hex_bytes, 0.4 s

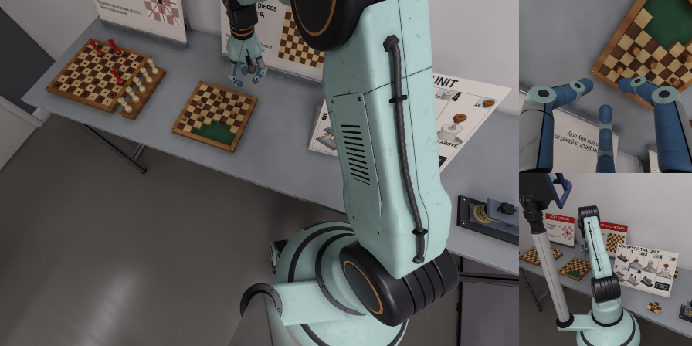R -40 540 529, 1 100 0, -96 1 27, 37, tips 0 -26 146, 23 13 147, -23 13 146. Base. Head -5 69. Camera 695, 0 93 36, 100 0 0

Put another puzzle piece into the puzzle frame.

78650749A7FD8007A0BE5800800800800800800800800800800800800800800
